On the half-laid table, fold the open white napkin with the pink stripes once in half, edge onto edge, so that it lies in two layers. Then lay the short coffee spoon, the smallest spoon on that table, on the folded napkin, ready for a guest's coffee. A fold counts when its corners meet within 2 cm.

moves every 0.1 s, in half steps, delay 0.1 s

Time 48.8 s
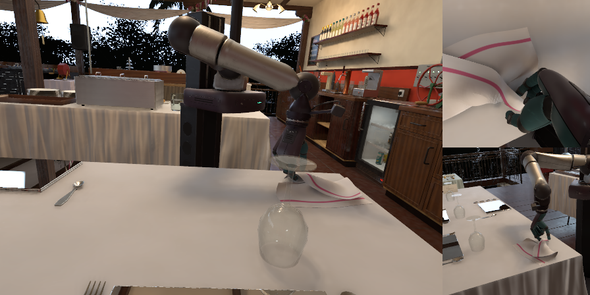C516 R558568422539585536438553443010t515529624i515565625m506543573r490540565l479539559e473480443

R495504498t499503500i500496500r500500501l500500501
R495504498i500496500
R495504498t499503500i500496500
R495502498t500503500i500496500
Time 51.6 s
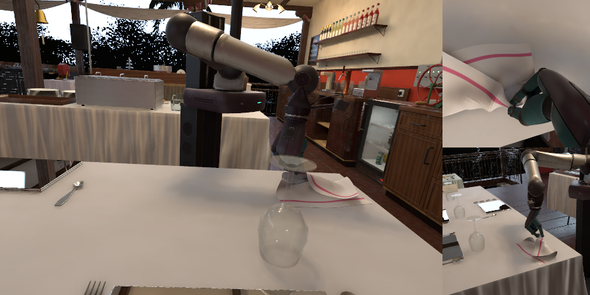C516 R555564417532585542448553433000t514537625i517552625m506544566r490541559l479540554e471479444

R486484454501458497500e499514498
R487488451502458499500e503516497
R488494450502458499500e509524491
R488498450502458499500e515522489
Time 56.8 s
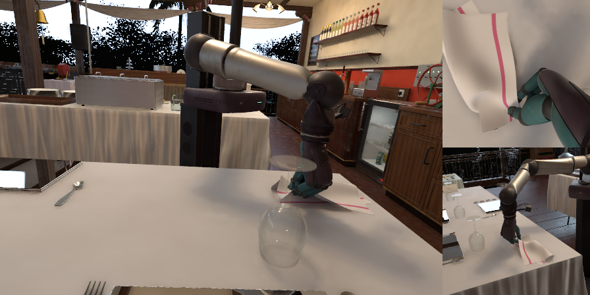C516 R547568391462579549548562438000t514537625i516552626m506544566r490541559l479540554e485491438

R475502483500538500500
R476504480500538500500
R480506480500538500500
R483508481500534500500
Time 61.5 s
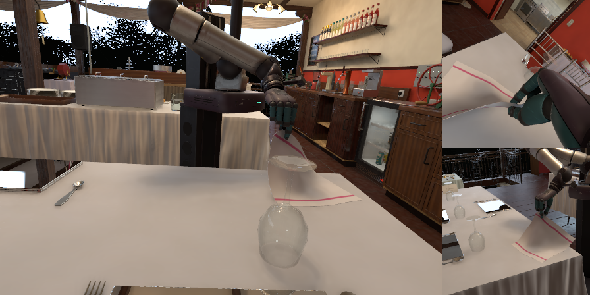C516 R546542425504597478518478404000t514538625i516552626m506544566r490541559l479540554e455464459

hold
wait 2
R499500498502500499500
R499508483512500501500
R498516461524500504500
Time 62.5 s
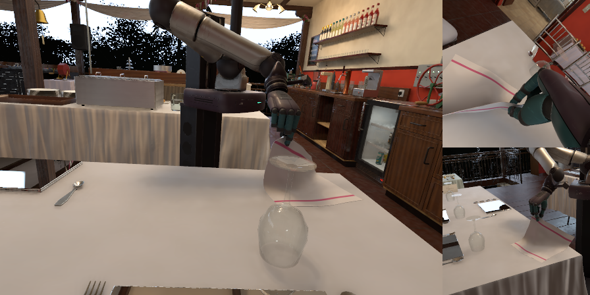C516 R546546418501600494518494402000t514538625i516552626m506544566r490541559l479540554e456462459

R500528436541498508500
R501530438541498508500
R501532440541498508500
R501534440541496508500
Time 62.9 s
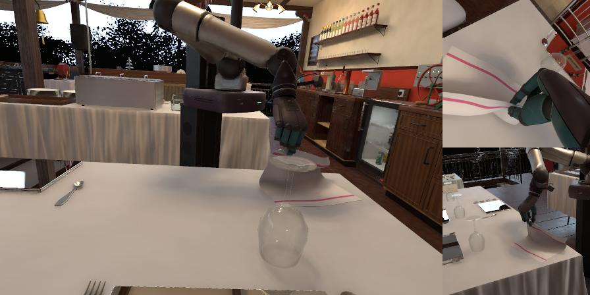C516 R545550408496598518519518404000t514538625i516552626m506544566r490541559l479540554e461465454

R503534444539496509500
R502536446536496508500
R503536453532496507500
R502538455529494506500
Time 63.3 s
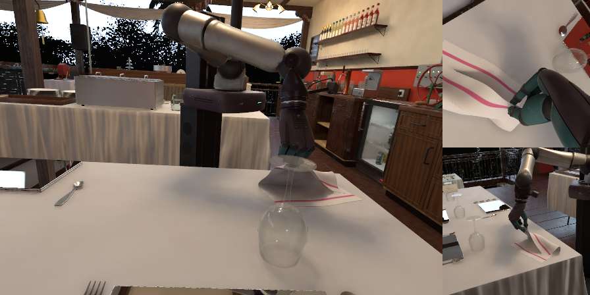C516 R545556399491591540519541411000t514538625i516552626m506544566r490541559l479540554e469473447

R502538457525494506500
R502538460522496505500
R503538468518496505500
R503536477513498505500
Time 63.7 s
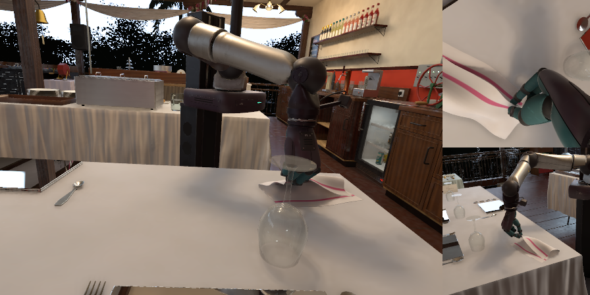C516 R546563392487583554520556419000t514538625i516552626m506544566r490541559l479540554e478482441

R501534487508498503500
R500530496
R500520500
hold
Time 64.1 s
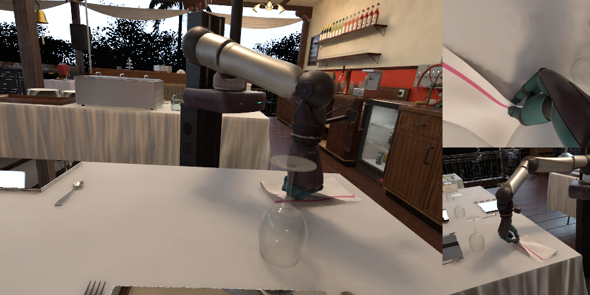C516 R546568389485579560520562424000t514538625i516552626m506544566r490541559l479540554e484487438

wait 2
R499498503
hold
Rt502507498i501494498m500500501r500500501
R500496500t501503499i500499500m500499505r500499504l501499502
R500494500t501497500i499507500m500500506r500499505l501498503
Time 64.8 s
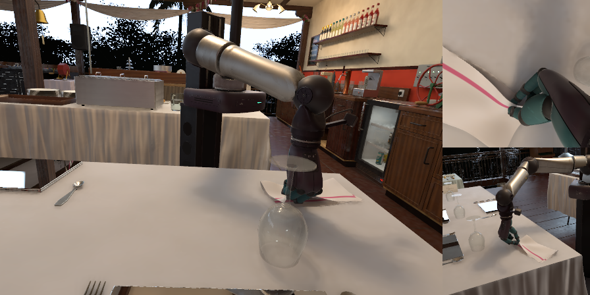C516 R546570389485579559520561424000t514538625i516552626m506544566r490541559l479540554e484488438

Rt501499500i499504500m500500506r500500504l500499505
R500494500t501492500i499511499m500500504r500500502l500500503
R502494499t500498500i499504500r500500502l500501503
R501492493t500492500i499508500
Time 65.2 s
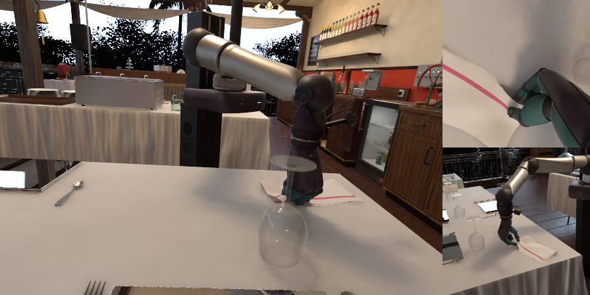C516 R546569389485579559520561424000t515535625i516557626m506544573r490541564l479539558e484488438

R503490488t500497500i500503500l500500501
R504488480t500493500i500507500
R506484475t500498500i500502500
R504464480t500495500i499505500
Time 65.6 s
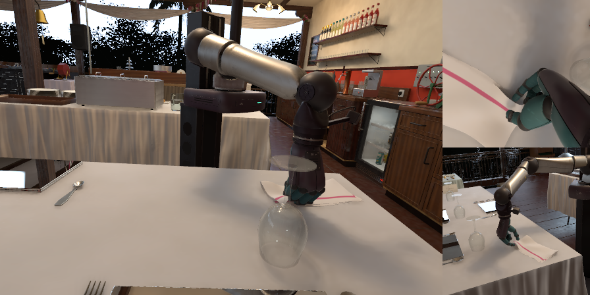C516 R546568386485579559520561424010t515529625i515564625m506544574r490540566l479539560e485488438

R503438488
R499420498
R500418504
R499438507i500501500
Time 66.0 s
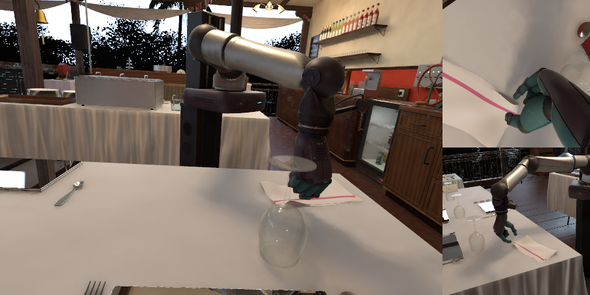C516 R547560383485579559520561424016t515525625i515569625m506544574r490540566l479539560e487485437

R498464505
hold
hold
hold
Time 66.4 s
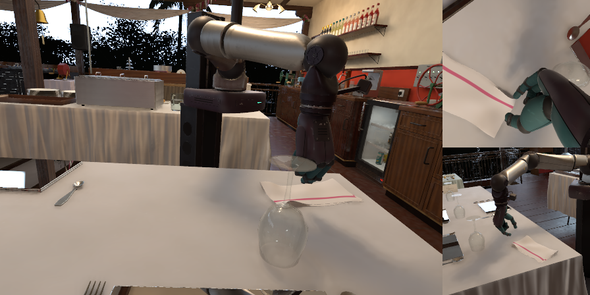C516 R546553384485579559520561423017t515524625i515569625m506544574r490540566l479539560e486481438

R501498502
hold
Ri500501500
Rt500493501i499508502
Rt500481502i499521502
Rt500470500i500527500
Rt500470497i501528496
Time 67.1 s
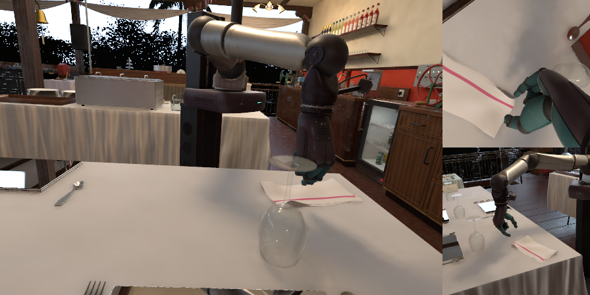C516 R547552384485579559520561424028t515518626i514578627m506544574r490540566l479539560e487481438

hold
hold
hold
hold
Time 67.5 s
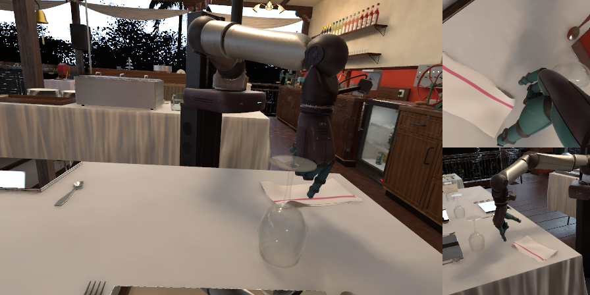C516 R547552384485579559520561424070t514489623i515605624m506544574r490540566l479539560e487481438

R469496510497510503500t500502501i500497501
R437494516492522506500t501506501i500493502
R404492521486534508500i500494502
R392492523484540509500t501504501i500492501
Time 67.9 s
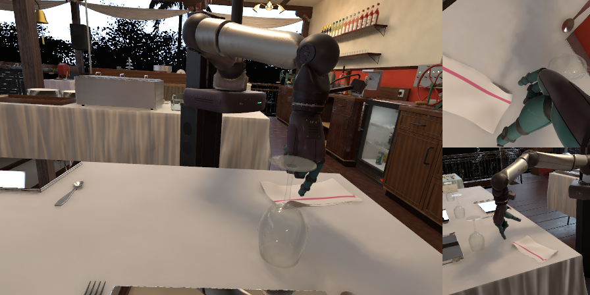C516 R543552385486580559515561422069t515489623i515603624m506544574r490540566l479539560e483479439

R386492525485544511500t500505500
R384492526485544511500t500509501i500495500
R384494524483544512500t500507501e422462555
R383496522483544512500t500505501i500491501m500500499r500500499l500500499e428468555
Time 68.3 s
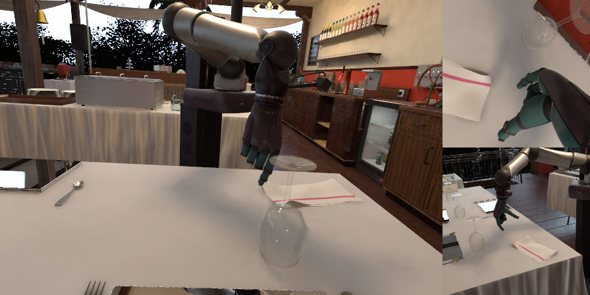C516 R525551388495584554492553416058t515496625i515595625m506544574r490540566l479539560e468472447

R383498518483544512500t500495498i500496499m499500500r500500501l501500500
R381498514485544511500t500503498i500496498
R380502513485542511500t500506494i500498494m500500501
R379504509485542511500t500510490i500496492
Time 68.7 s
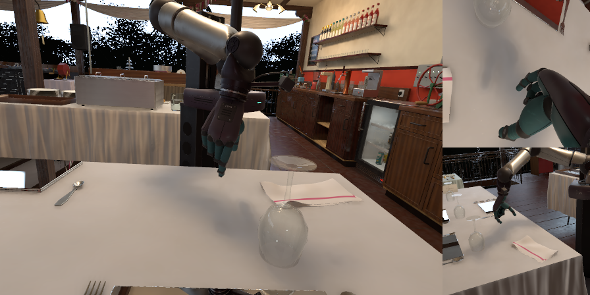C516 R503551391503589545464543417050t515501625i515588624m506544574r491540566l479539560e457466457

R382506505485542511500t500505493i500496492
R380508502483544512500t500503493i500496492
R381510499483544512500t500504492i500496492
R378512498483544512500t500509497i501493500m500500498r500500498l500500499
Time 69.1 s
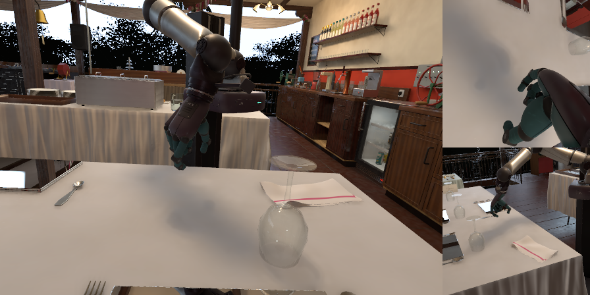C516 R483553391507593536442533425038t516510615i515582614m506544575r491540566l479539560e450462464

R379510495483544512500t500503495i500497496m500500499r499500500l499500500e474500529
R379510495483544512500t500505499i500495499r500500499l500500499e476504524
R380512497483542512500t500512497i501489495m500500498r500500498l500500498e479508521
R380512497483542512500t500502496i500498497m500500501r500500501l501500500e481508517
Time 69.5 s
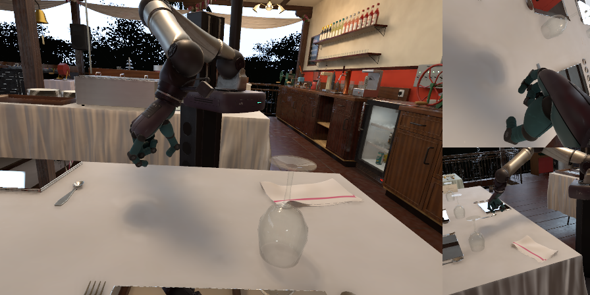C516 R463555390509597525423522440029t516516610i516576610m506544573r490540566l479539559e445462470

R380512497483544512500r500500501l500500501e484510514
R380512497483544512500t501501497i500499499e485512511
R382512496483544512500t500502499i501491498m500500499r500500499l500500499e487518506
R382512496485544511500t501509498i503484495m500500497r500500497l500500497e488522503
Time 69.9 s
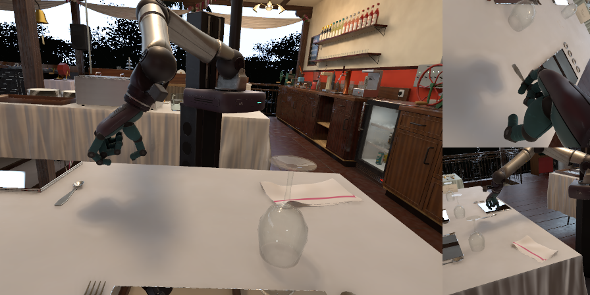C516 R445557389508599515411513457025t516519606i516574608m506544574r490540566l479539560e442463473

R382514496485544511500t501505500i500497500m500500501r499500500l500500501e489526500
R385518497486542513500i500501502m500500502r500500501l500500501e491532495
R403536498487536510500i499504503m500500502
R427554498489528509500t501501500
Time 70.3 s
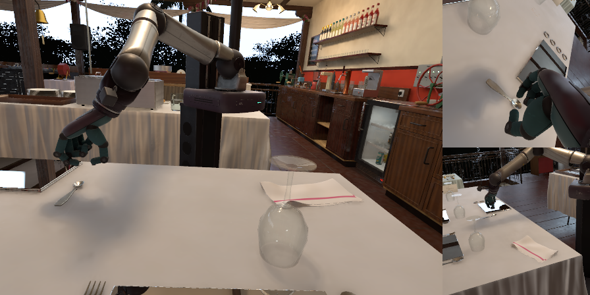C516 R423560388503600504402504483013t517527606i518566607m506544574r490540566l479539559e440467473

R458568499t500501499i500497499m500500499
R480566500t500504499i501494498m500500497r500500497l500500498
R494546501t500501500i500501500m499500500r500500501l501500500
Rt500500501i500502501m500500501r500500501l500500501
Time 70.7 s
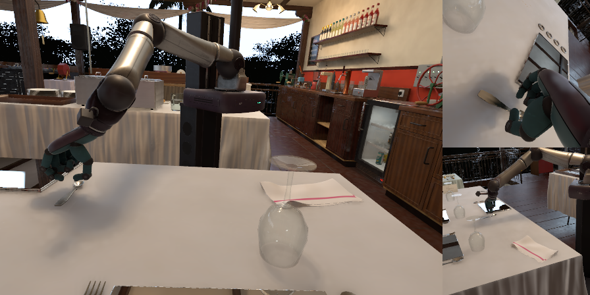C516 R415571388501600500400501492009t517529605i518562606m506544573r490540564l479539558e440475470

hold
R503500501
hold
hold
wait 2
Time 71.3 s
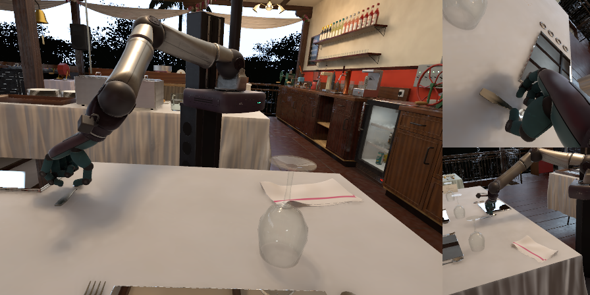C516 R415573388500600500400500492011t517528606i518565608m506543574r490540566l478539560e440477469

R503502503
R505506502500496500500
R507510501
R507512501500496500500
R504512500
R503510501
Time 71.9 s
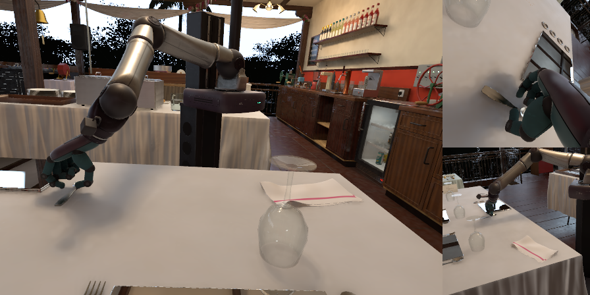C516 R416574388500600500400500491011t517528606i518565608m506543574r490540566l478539560e440477469

R501510502
R501510502
R501510502
R501510502
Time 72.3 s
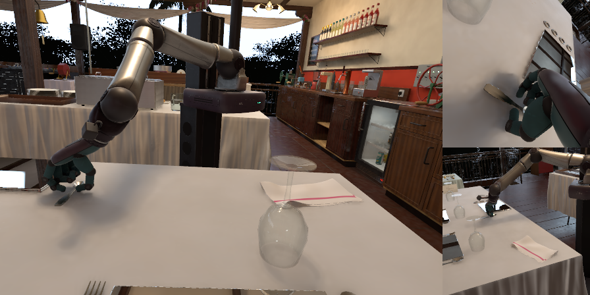C516 R416576388500600500400500490011t517528606i518565608m506543574r490540566l478539560e440479469

R501510502
R503512501
R501498502i499501501
hold
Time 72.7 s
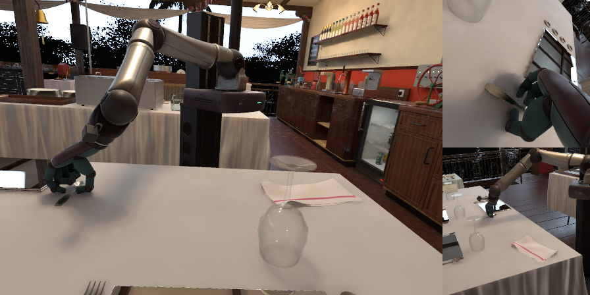C516 R416577388500600500400500490011t517528606i518565607m506543574r490540566l478539560e440479469

R501498502
hold
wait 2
Rt500505500i500496501
R503500501
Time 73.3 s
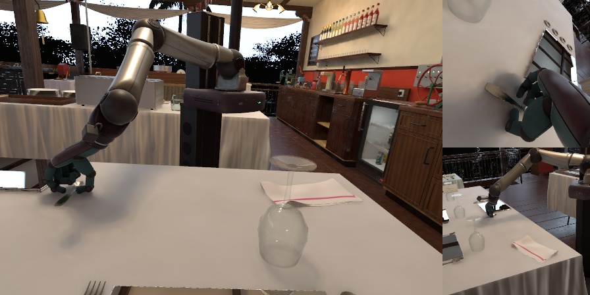C516 R416577388500600500400500490011t517528606i517565607m506543574r490540566l478539560e440479469

Ri500495500
Ri501495500
R503500501t500501500i501495500
Rt500502500i500495500
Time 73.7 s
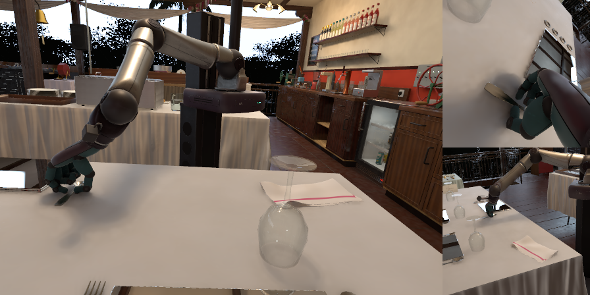C516 R416577388500600500400500490004t517533607i518561608m506543574r490540566l478539560e440479469

Rt500503500i500495500
Rt500503500i500495500
Rt500500499i500499499
Rt501502498i501497498m500500498r500500498l501500498
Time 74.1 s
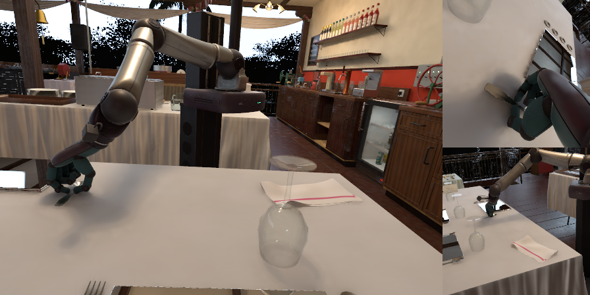C516 R416577388500600500400500490000t517534607i518556608m506543574r490540566l478539560e440479469

Ri501497497m500500497r500500497l501500497
Rt501504498i501496498m500500497
Rm500500497r500500497l501500497
Rm500500497r500500497
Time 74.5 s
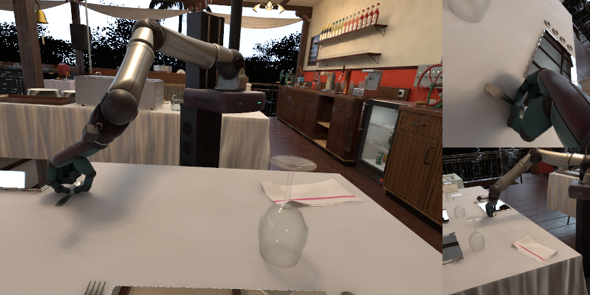C516 R416577388500600500400500490001t518534606i519556607m506544571r490540563l479539557e440479469

Rm500500497l500500498
Rm500500497r500500497l500500498
hold
R501496502m500500497l500501498
R501488502r499501498
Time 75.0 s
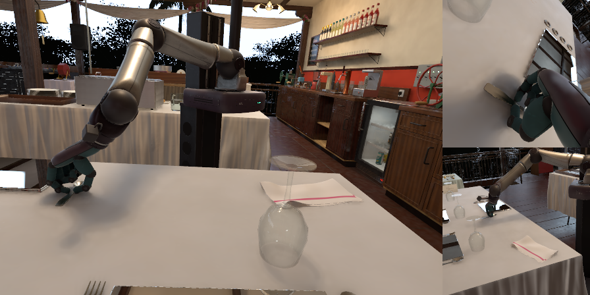C516 R416577388500600500400500490001t518534606i519556607m507544567r491540560l479539554e440479469

R501480502
R500472500
R500468500m500501499r500502499l500501499
R500460500
